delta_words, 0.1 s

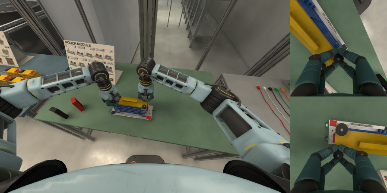R 5 483 334, 0 100 0, -100 0 4, 0, tips 19 -7 131, 19 6 130, -19 7 131, -19 -6 130. L -185 483 305, 0 100 0, -69 0 -72, 0, tips 19 6 130, 19 -8 131, -19 -4 130, -19 8 131. Base. Head 0 54. Camera 622, 0 82 58, 100 0 0

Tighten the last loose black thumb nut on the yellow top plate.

R down 1 cw 1 open 12t500493500i500508500m500507500r500492500 L right 1 cw 1 open 12t500509501i500494500m500490501r500505500 B500500500
